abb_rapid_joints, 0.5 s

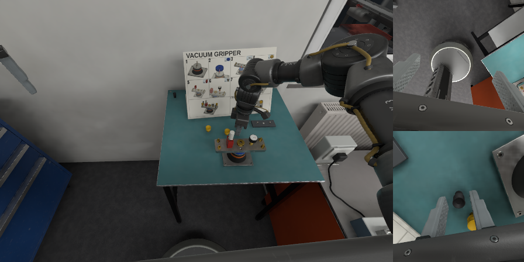R joints 94 20 -124 76 -59 10 76, 599 -235 28, 0 0 -100, -95 32 0, 34. L joints 161 41 -134 120 -76 47 -168, 391 340 420, 0 0 -100, 61 -79 0, 110. Torso joints 754. Base. Camera 126 -7 624, 63 -5 -78, -9 -100 0
T_ROB_R: MoveAbsJ [93.5,20.4,-123.6,76.0,-59.0,10.5,76.4], vmax, fine, tool0;
T_ROB_R: g_MoveTo 33.5;
T_ROB_L: MoveAbsJ [161.3,41.3,-133.5,120.1,-76.4,46.9,-168.2], vmax, fine, tool0;
T_ROB_L: g_MoveTo 110.0;
Set_torso [753.7];
Set_base [0.0,0.0,0.0];

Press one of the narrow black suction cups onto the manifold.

T_ROB_R: MoveAbsJ [92.9,20.2,-123.6,75.6,-58.8,10.3,76.1], vmax, fine, tool0;
T_ROB_R: g_MoveTo 30.5;
Set_base [-0.1,0.0,0.0];
